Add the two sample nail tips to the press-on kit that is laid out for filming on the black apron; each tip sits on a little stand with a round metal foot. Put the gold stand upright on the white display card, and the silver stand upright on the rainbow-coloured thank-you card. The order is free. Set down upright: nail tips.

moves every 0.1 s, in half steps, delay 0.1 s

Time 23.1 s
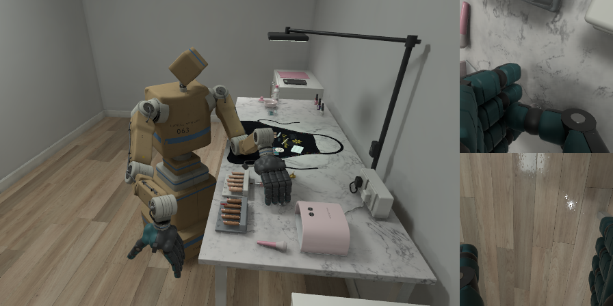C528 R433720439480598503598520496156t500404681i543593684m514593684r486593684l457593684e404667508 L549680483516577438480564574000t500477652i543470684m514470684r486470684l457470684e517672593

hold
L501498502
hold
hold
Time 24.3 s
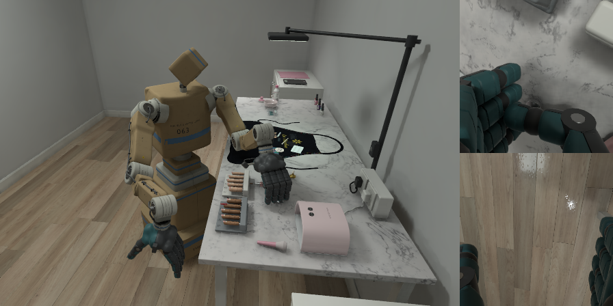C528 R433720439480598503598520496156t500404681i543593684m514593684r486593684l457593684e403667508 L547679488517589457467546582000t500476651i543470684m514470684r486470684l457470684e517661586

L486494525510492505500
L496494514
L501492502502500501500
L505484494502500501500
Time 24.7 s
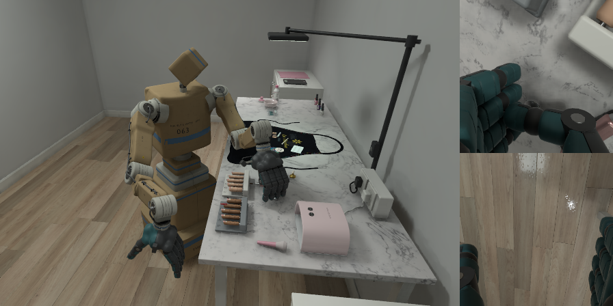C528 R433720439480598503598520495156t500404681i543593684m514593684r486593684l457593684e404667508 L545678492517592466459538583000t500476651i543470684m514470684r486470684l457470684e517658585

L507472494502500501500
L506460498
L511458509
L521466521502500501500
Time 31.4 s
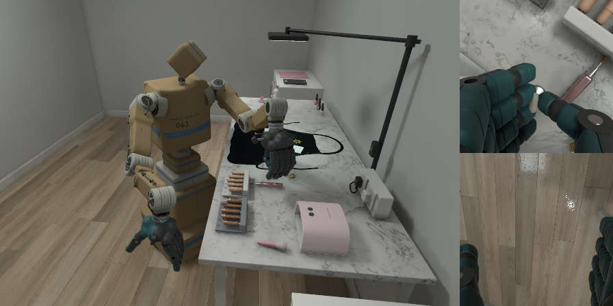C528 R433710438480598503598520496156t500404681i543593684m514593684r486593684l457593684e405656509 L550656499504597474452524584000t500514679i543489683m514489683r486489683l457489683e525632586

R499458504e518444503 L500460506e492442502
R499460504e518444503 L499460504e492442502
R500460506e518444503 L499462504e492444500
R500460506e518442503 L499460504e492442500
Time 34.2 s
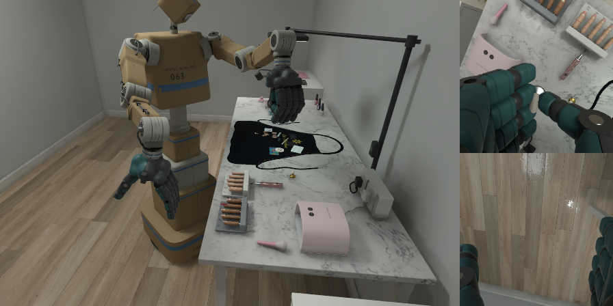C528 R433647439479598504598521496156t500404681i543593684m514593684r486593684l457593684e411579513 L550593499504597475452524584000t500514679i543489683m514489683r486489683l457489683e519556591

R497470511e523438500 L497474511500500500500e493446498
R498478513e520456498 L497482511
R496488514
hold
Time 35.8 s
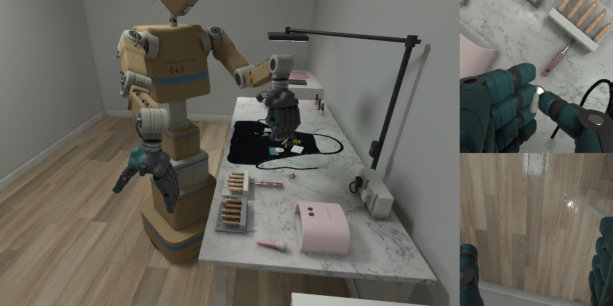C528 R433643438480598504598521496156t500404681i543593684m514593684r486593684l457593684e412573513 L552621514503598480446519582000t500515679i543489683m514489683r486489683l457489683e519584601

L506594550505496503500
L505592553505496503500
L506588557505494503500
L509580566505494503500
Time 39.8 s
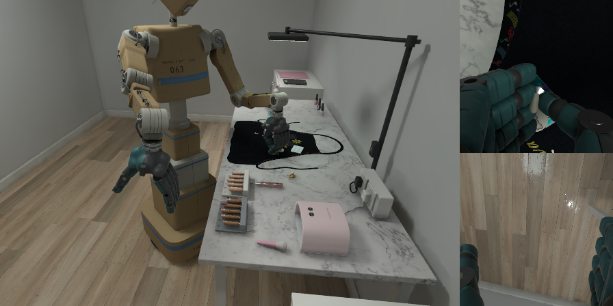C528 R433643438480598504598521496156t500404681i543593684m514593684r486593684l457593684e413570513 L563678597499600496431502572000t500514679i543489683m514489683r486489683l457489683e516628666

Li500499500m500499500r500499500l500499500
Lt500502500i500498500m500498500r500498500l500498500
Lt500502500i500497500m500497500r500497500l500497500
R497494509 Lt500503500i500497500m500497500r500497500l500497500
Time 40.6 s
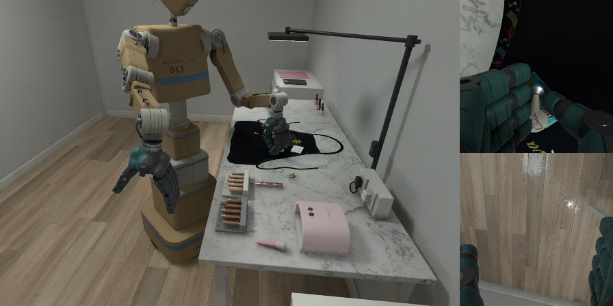C528 R433643438480598504598521496156t500404681i543593684m514593684r486593684l457593684e414568512 L563678597499600496431502572017t500523680i543480683m514480683r486480683l457480683e516628666

hold
hold
hold
L499498502
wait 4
L499464502494500495500t500506500i500494500m500494500r500494500l500494500
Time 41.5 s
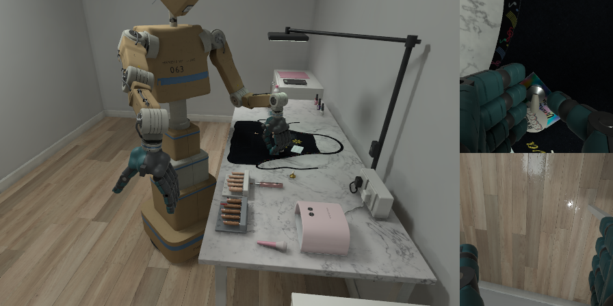C528 R433643438480598504598521496156t500404681i543593684m514593684r486593684l457593684e414569512 L563678597499600496431502572027t500528680i543475683m514475683r486475683l457475683e516628666

L498430501489498491500
L500412492486492487500
L501416477486486489500
L506442444491484490500
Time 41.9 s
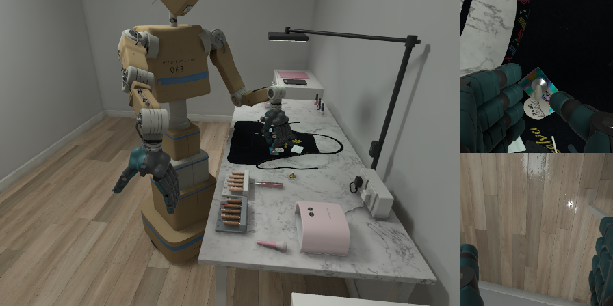C528 R433643438480598504598521496156t500404681i543593684m514593684r486593684l457593684e414569512 L563664595506599488428513568038t500533680i543470683m514470683r486470683l457470683e518628669

L511472416496482493500
L514492400499482496500
L516494397501482496500
L514494400503482495500
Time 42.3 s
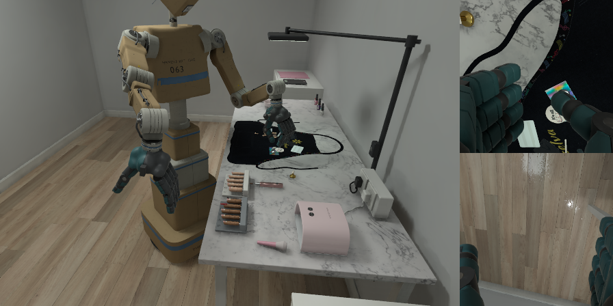C528 R433643438480598504598521496156t500404681i543593684m514593684r486593684l457593684e414568512 L566659580512598486421518559039t500534680i543469683m514469683r486469683l457469683e517626654

L512492400503482495500
L512496400500482494500
L515502402498484492500
R496494516 L517512408495484491500
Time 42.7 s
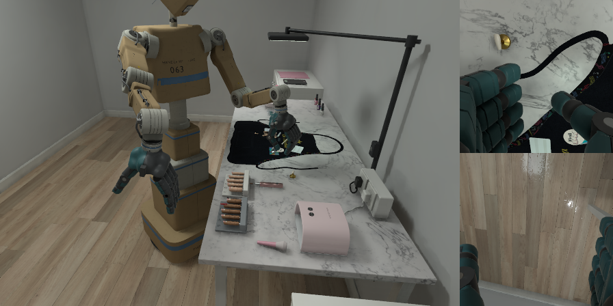C528 R433643438480598504598521496156t500404681i543593684m514593684r486593684l457593684e414569512 L569659555517598491414519547039t500534680i543469683m514469683r486469683l457469683e517615628

L518518413493484492500
L517532430494490493500
L517538451494496495500
L510526476
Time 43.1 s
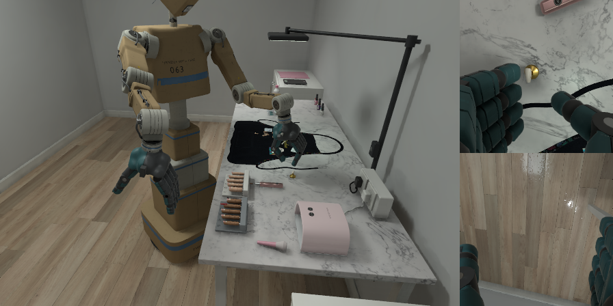C528 R433643437480598504598521496156t500404681i543593684m514593684r486593684l457593684e414569512 L573664539521597492411523539039t500534680i543469683m514469683r486469683l457469683e518606618

hold
hold
hold
L503518503t500498500i500502500m500502500r500502500l500502500
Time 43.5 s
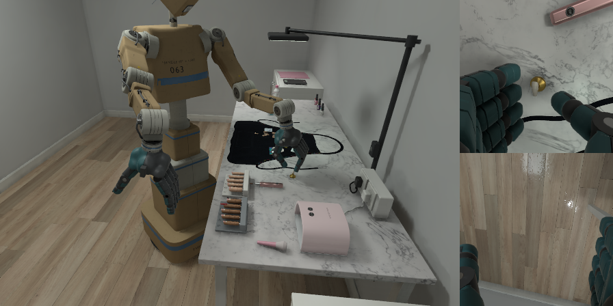C528 R433643437480598504598521496156t500404681i543593684m514593684r486593684l457593684e414569513 L575668536522597490411524538039t500534680i543469683m514469683r486469683l457469683e518604615

L509538503i500501500m500501500r500501500l500501500
L511542503t500489497i500504499m500504499r500504499l500504499
L509530503t500497500i500503500m500503500r500503500l500503500
L504516505t500491497i500504499m500504499r500504499l500504499
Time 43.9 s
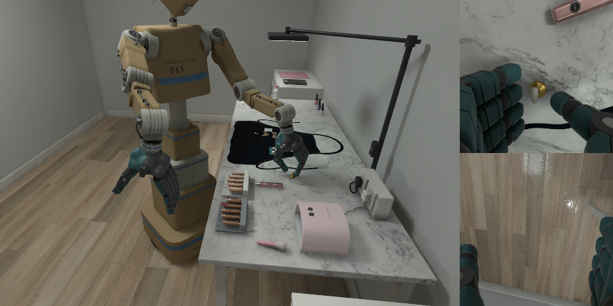C528 R433643437480598504598521496156t500404681i543593684m514593684r486593684l457593684e414569512 L577675535522597490411524538033t500530679i543471683m514471683r486471683l457471683e520601613

Lt500501502i500500501m500500501r500500501l500500501
Lt500496500i500501500m500501500r500501500l500501500
Lt500490497i500504499m500504499r500504499l500504499
Lt500502501i500500501m500500501r500500501l500500501
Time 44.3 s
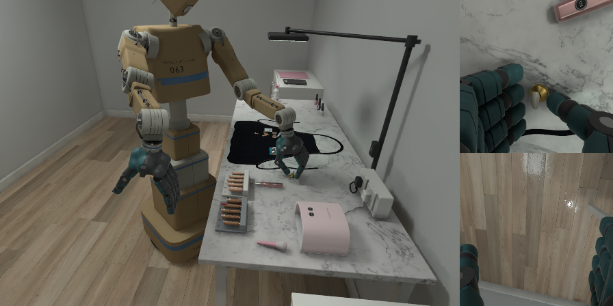C528 R433643438480598504598521496156t500404681i543593684m514593684r486593684l457593684e414569512 L577677535522597490411524538028t500527679i543473683m514473683r486473683l457473683e520601614

Li500499501m500499501r500499501l500499501
Li500498501m500498501r500498501l500498501
hold
hold
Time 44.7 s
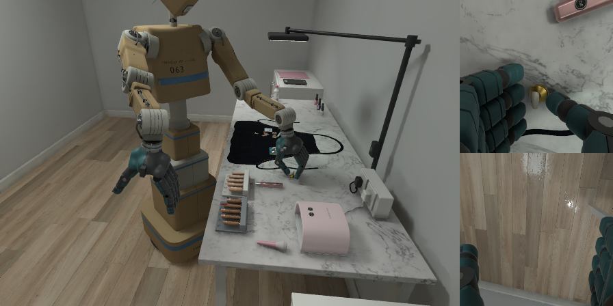C528 R433643438480598504598521496156t500404681i543593684m514593684r486593684l457593684e414569512 L577677535522597490411524538029t500528680i543473684m514473684r486473684l457473684e520601614

L498498507t500496500i500505500m500505500r500505500l500505500
hold
L498498507t500495500i500505500m500505500r500505500l500505500
L497496505t500495500i500505500m500505500r500505500l500505500
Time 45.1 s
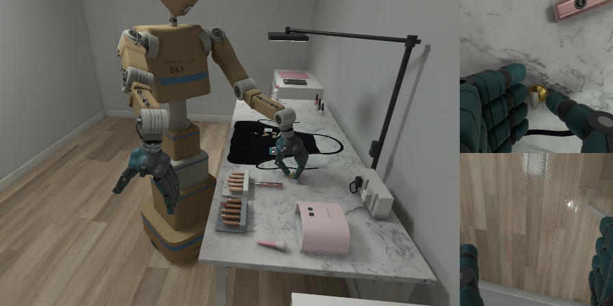C528 R433643438480598504598521496156t500404681i543593684m514593684r486593684l457593684e414569512 L577678535522597490411524538022t500525680i543478684m514478684r486478684l457478684e520601614

Lt500496500i500505500m500505500r500505500l500505500
Lt500496500i500505500m500505500r500505500l500505500
Lt500496500i500505500m500505500r500505500l500505500
Lt500496500i500505500m500505500r500505500l500505500
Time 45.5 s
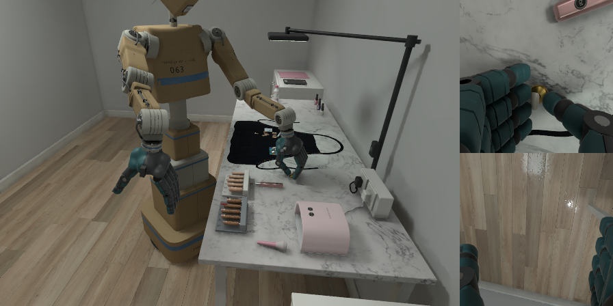C528 R433643438480598504598521496156t500404681i543593684m514593684r486593684l457593684e414569512 L577678535522597490411524538013t500522680i543483684m514483684r486483684l457483684e520601614

Lt500496500i500505500m500505500r500505500l500505500
Lt500496500i500505500m500505500r500505500l500505500
Lt500501500i500506500m500501500r500502500l500506500
Lt500499500i500501500m500501500l500501500
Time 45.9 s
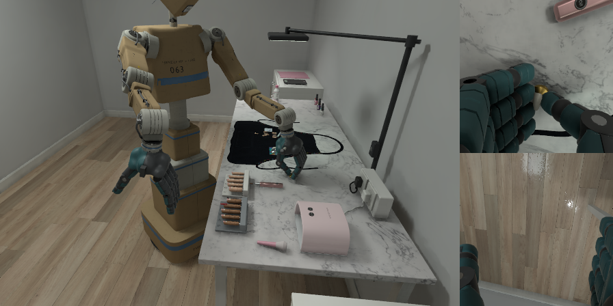C528 R433643438480598504598521496156t500404681i543593684m514593684r486593684l457593684e414569512 L577678535522597490411524538006t500519681i543488684m514488684r486488684l457488684e520601614

Lt500494498i500502499m500502499r500502499l500502499
L498494507t500488496i500504498m500504498r500504498l500504498
L494476508t500485494i500506497m500505497r500505497l500506497
L490458509m500505498r500505498
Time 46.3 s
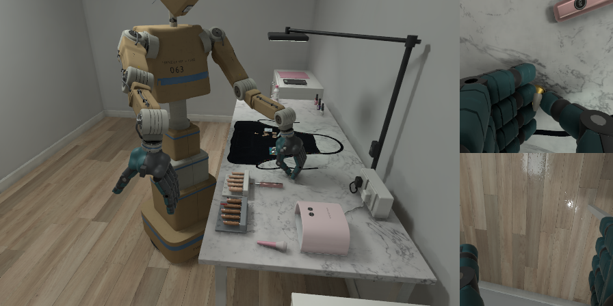C528 R433643437480598504598521496156t500404681i543593684m514593684r486593684l457593684e414569512 L577676536522597490411524538001t500516679i543489683m514489683r486489683l457489683e519602614

L486446508i500506498m500506498r500506498l500506498
L486448510
R494492516 L492464507
hold
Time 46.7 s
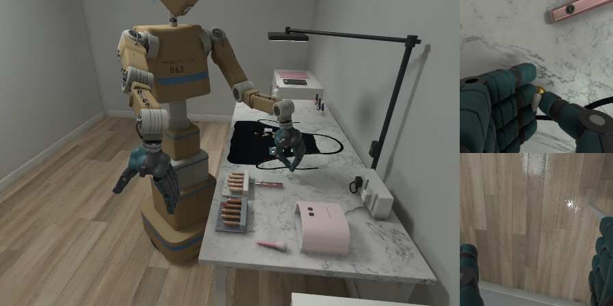C528 R433643438480598504598521496156t500404681i543593684m514593684r486593684l457593684e414569512 L575667536523597489411525538000t500515679i543490683m514490683r486490683l457490683e518605616

L499496504t500491497i500504498m500505498r500505498l500504498
L499496504t500493497m500504498r500504498
L501494510
L511490538501498502500t500493498
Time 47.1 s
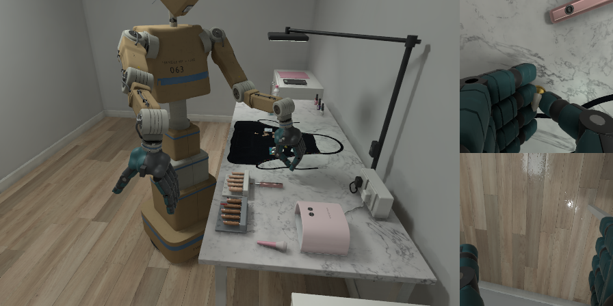C528 R433643438480598504598521496156t500404681i543593684m514593684r486593684l457593684e414569513 L575667537522597490411524538001t500516679i543490683m514490683r486490683l457490683e518605617

L523486572502498506500
L533488599505500509500
R497492518 L536492606505502509500t500490496
L537494610505500511500t500489495i500505498m500505498r500505498l500505498
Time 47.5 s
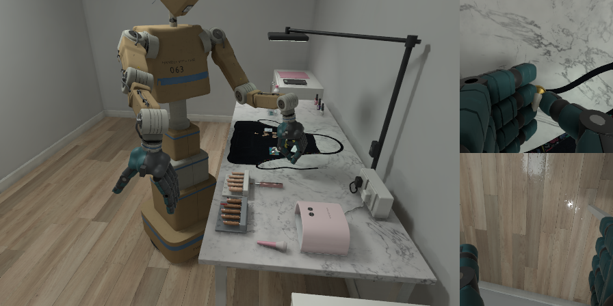C528 R433643438480598504598521496156t500404681i543593684m514593684r486593684l457593684e414569513 L580665552518598492410520538001t500516679i543490683m514490683r486490683l457490683e522610625

L537496610505500511500t500488495
L537498610505500511500t500489496
L537500610505500511500m500506498r500506498
L537498610505500511500
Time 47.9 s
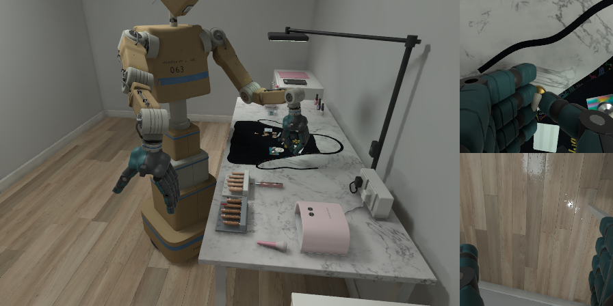C528 R433643438480598504598521496156t500404681i543593684m514593684r486593684l457593684e414569513 L588665577510599495409512539000t500515679i543490683m514490683r486490683l457490683e531614647

L539498611505498509500
R494494514 L536506606505498509500
L534518601505500509500t500492497i500504498m500505498r500505498l500504498
L527532584502500508500t500494498i500503499m500504499r500504499l500503499
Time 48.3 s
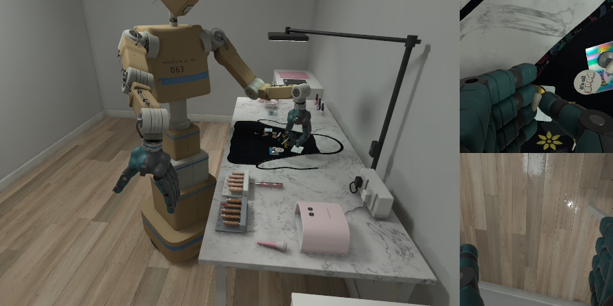C528 R433642438479598504598521496156t500404681i543593684m514593684r486593684l457593684e413570513 L596667600504600498408504539000t500515679i543490683m514490683r486490683l457490683e538612663

L520538561502500506500t500492497i500504498m500505498r500505498l500504498
L510526533t500494498i500503499m500504499r500504499l500503499
L501506510502500499500t500493497i500504498m500505498r500505498l500504498
Lt500491497
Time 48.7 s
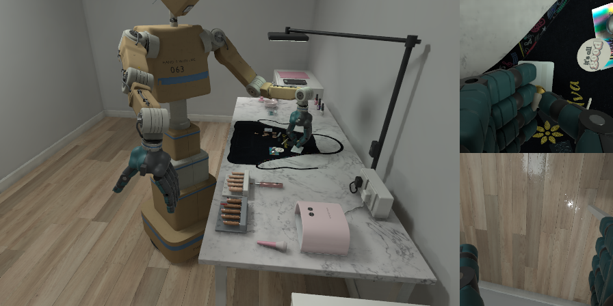C528 R433643438479598504598521496156t500404681i543593684m514593684r486593684l457593684e413570513 L599673608501600499408501539000t500516679i543490683m514490683r486490683l457490683e539612669

Lt500494498i500504499l500504499
hold
L499496502
L500502500m500504498r500504498
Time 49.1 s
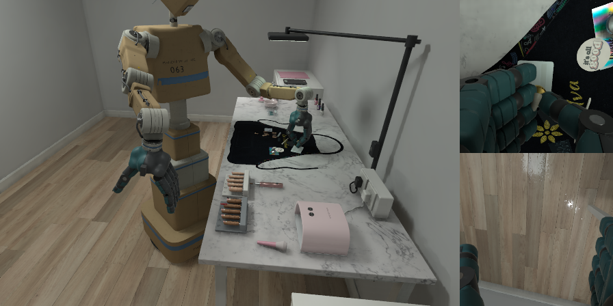C528 R433643438479598504598521496156t500404681i543593684m514593684r486593684l457593684e413570513 L598673608501600499408501539000t500516679i543490683m514490683r486490683l457490683e539612668

R495494510 L501514496
L500520492
L498520494
L498512499t500492497i500504498m500505498r500505498l500504498
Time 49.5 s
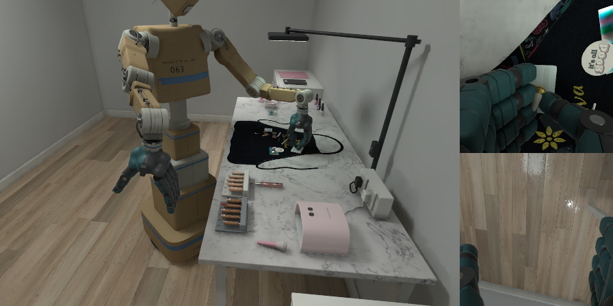C528 R433642438480598504598521496156t500404681i543593684m514593684r486593684l457593684e414568512 L599677607501600499408501539000t500516679i543490683m514490683r486490683l457490683e539612666

Lt500493497m500504498r500504498
L499498502
Li500503499l500503499
Lt500493498
hold
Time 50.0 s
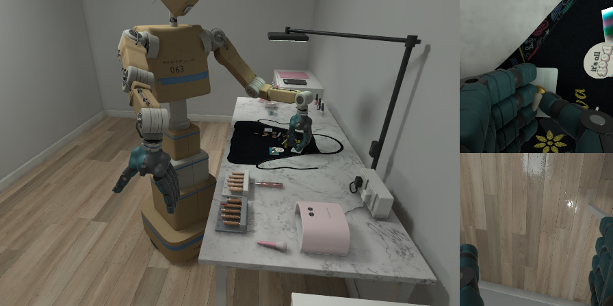C528 R433643438479598504598521496156t500404681i543593684m514593684r486593684l457593684e414569512 L599678607501600499408501539000t500516679i543490683m514490683r486490683l457490683e538613666

Lt500496498i500502499m500502499r500502499l500502499
Lt500499500i500501500m500501500r500501500l500501500
L501500502t500501500i500499500m500499500r500499500l500499500
Lt500501500i500498500m500498500r500498500l500498500
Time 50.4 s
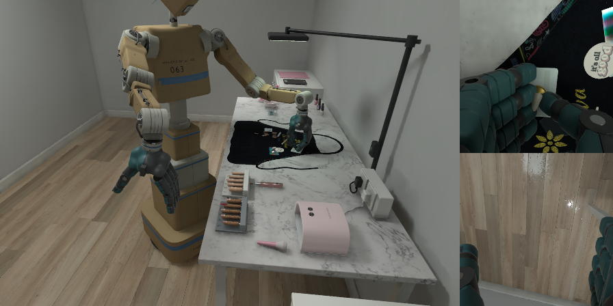C528 R433643438479598504598521496156t500404681i543593684m514593684r486593684l457593684e414568512 L599678607501600499408501539001t500517679i543490683m514490683r486490683l457490683e538613666

Lt500502500i500497500m500497500r500497500l500497500
Lt500503500i500497500m500497500r500497500l500497500
Lt500509500i500490500m500489500r500490500l500490500
Lt500511500i500488500m500488500r500488500l500488500
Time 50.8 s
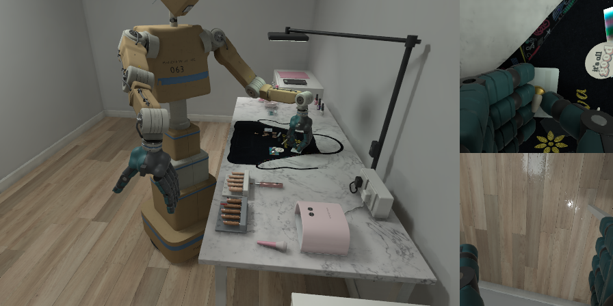C528 R433643438479598504598521496156t500404681i543593684m514593684r486593684l457593684e414568512 L599679607501600499408501539007t500519680i543486683m514486683r486486683l457486683e538613666

Lt500508500
hold
hold
hold
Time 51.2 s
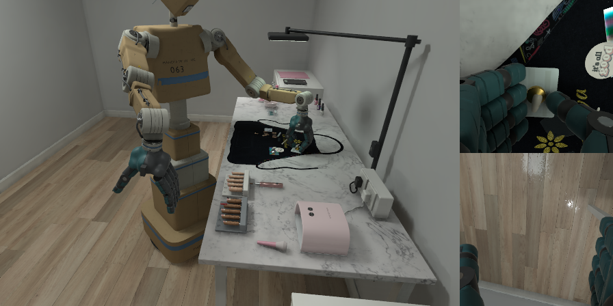C528 R433642438479598504598521496156t500404681i543593684m514593684r486593684l457593684e414569512 L599678607501600499408501539027t500528680i543475683m514475683r486475683l457475683e538613666

hold
hold
L498496501
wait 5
L498496501
hold
hold
L496496501
hold
L498492501t500503500i500497500m500497500r500497500l500497500
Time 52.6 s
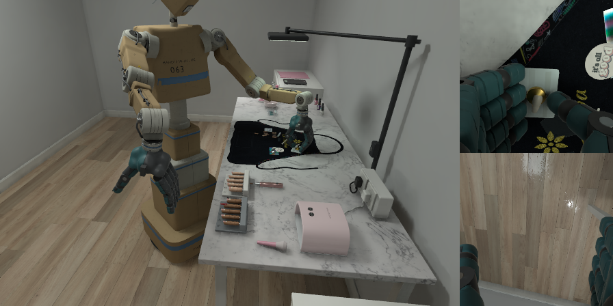C528 R433642438479598504598521496156t500404681i543593684m514593684r486593684l457593684e414569512 L599678606501600499408501539027t500528680i543475683m514475683r486475683l457475683e538613665

L499466502t500509500i500491500m500491500r500491500l500491500
L499432502t500514500i500486500m500486500r500486500l500486500
L499408504t500518500i500483500m500483500r500483500l500483500
L499396504t500520500i500482500m500482500r500482500l500482500
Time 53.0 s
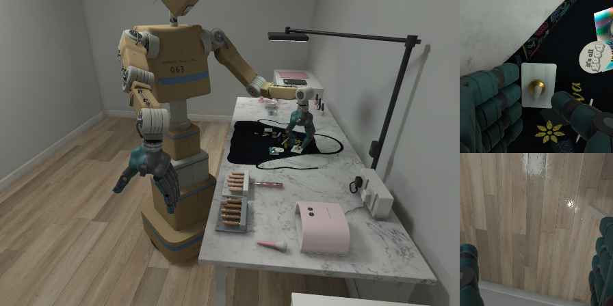C528 R433643438479598504598521496156t500404681i543593684m514593684r486593684l457593684e414569512 L599669607502600499408502539046t500536680i543465684m514465684r486465684l457465684e540612667

L499400504t500521500i500482500m500482500r500482500l500482500
R495496512 L501412504i500487500m500487500r500487500l500487500
L499446504i500492500m500492500r500492500l500492500
hold
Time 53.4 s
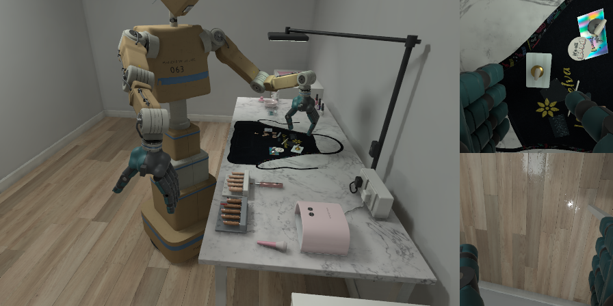C528 R433643438479598504598521496156t500404681i543593684m514593684r486593684l457593684e414568512 L599650607502600499408502539084t500556680i543446684m514446684r486446684l457446684e545606670

hold
hold
L498496501
hold
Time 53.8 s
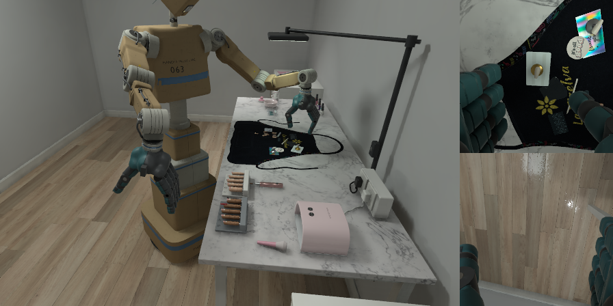C528 R434643438479598504598521496156t500404681i543593684m514593684r486593684l457593684e415568512 L599650607501600499408501539089t500559680i543444684m514444684r486444684l457444684e546605669

hold
hold
hold
hold
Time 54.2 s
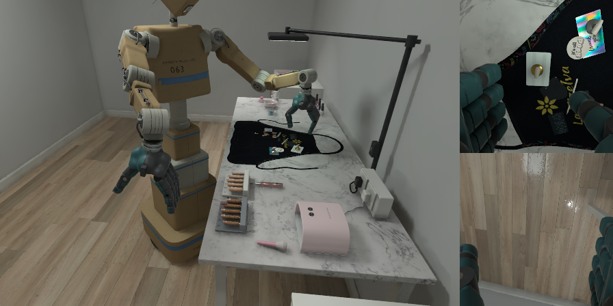C528 R434643438479598504598521496156t500404681i543593684m514593684r486593684l457593684e415568512 L599650607501600499408501539089t500559680i543444684m514444684r486444684l457444684e546604669

hold
hold
hold
hold
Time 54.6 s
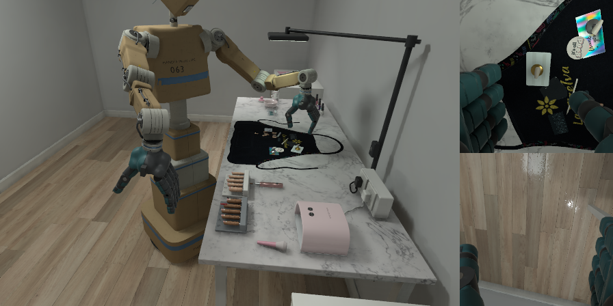C528 R434643438479598504598521496156t500404681i543593684m514593684r486593684l457593684e415568512 L599650607501600499408501539089t500559680i543444684m514444684r486444684l457444684e546604669

done
